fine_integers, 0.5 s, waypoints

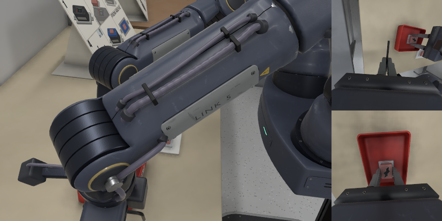R 513 243 29, 0 0 -100, 100 -1 0, 31. L 463 428 109, 0 -42 -91, -1 -91 42, 4. Base. Camera 376 770 521, 6 -84 -54, -99 -12 6
51284,24296,2859,22261,22134,-16,3145,46254,42847,10862,27051,-69,33,382,0,0,0

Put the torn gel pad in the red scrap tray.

51248,24357,3561,22261,22134,-42,4445,46262,42833,10871,27048,-70,33,0,6,-9,3
